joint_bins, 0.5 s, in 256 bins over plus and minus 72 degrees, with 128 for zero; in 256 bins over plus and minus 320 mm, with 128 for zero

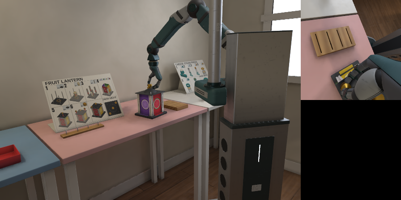R joints -45 35 96 50 164, 457 387 176, 29 52 -80, -39 -70 -60, 13, tips 16 34 124, 21 61 125, 4 64 125. Torso joints 691. Base. Camera -990 574 437, 96 -12 -24, -14 -99 -4

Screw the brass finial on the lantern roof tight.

133 129 125 130 61 77 128 123 129 128 133 129 128 132 129 128 128 128 128
